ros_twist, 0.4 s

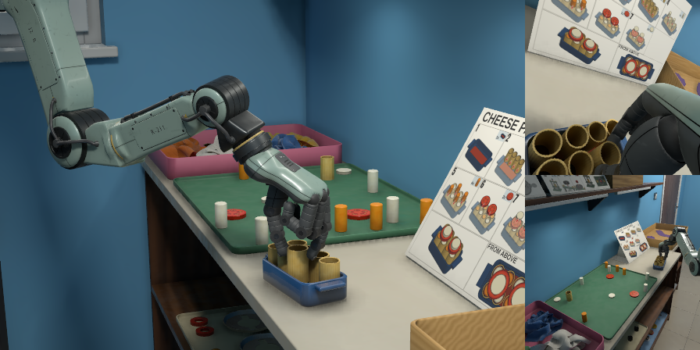R 230 -550 80, -2 2 -100, 46 -89 -3, 15, tips 20 32 149, 21 79 150, 8 54 76, -13 51 67. Base. Camera -686 -1455 501, 66 71 -23, 73 -68 -2

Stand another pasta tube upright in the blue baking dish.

twist: {linear: {x: 0.000, y: -0.001, z: -0.007}, angular: {x: 0.00, y: 0.00, z: 0.00}}
gripper: {position: 0.001}
thumb: {thumb_x: -0.001, thumb_y: -0.006, thumb_z: 0.001}
index: {index_x: -0.003, index_y: 0.005, index_z: 0.003}
middle: {middle_x: 0.000, middle_y: 0.000, middle_z: 0.000}
ring: {ring_x: 0.000, ring_y: 0.000, ring_z: 0.000}
cmd_vel: {linear: {x: 0.000, y: 0.000}, angular: {z: 0.000}}
